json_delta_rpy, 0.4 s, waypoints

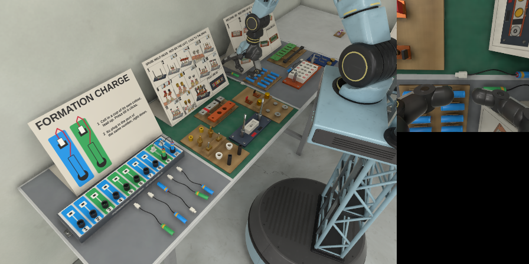R 511 -316 71, 9 -2 -100, 95 -31 9, 23, tips 0 -24 158, 30 124 157, 0 22 160, -30 125 157. Base. Camera 245 956 915, 27 -66 -70, -92 -38 1

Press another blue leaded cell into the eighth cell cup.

{"arm": {"position": {"x": 4.3, "y": 1.7, "z": -42.3}, "rotation": {"roll": -0.2, "pitch": 0.5, "yaw": 0.0}, "thumb": {"thumb_x": 0.0, "thumb_y": 0.0, "thumb_z": 0.7}, "index": {"index_x": 0.0, "index_y": 0.1, "index_z": -0.1}, "middle": {"middle_x": 0.0, "middle_y": 0.6, "middle_z": 0.0}, "ring": {"ring_x": 0.0, "ring_y": 0.2, "ring_z": 0.4}}}
